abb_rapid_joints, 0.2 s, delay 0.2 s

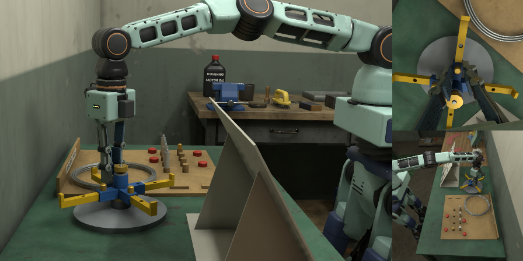R joints 1 76 42 39 -42 74 62, 705 144 938, 0 0 -100, -59 -81 0, 22. Torso joints 454. Base. Camera 640 1147 1249, -12 -97 -21, -99 11 4
MoveAbsJ [0.8,76.2,41.9,39.4,-42.3,74.3,61.6], vmax, fine, tool0;
g_MoveTo 21.8;
Set_torso [453.7];
Set_base [0.0,0.0,0.0];

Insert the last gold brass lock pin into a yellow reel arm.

MoveAbsJ [1.0,73.9,42.0,40.1,-41.4,75.9,61.6], vmax, fine, tool0;
g_MoveTo 21.3;
Set_base [-0.1,-0.1,0.0];
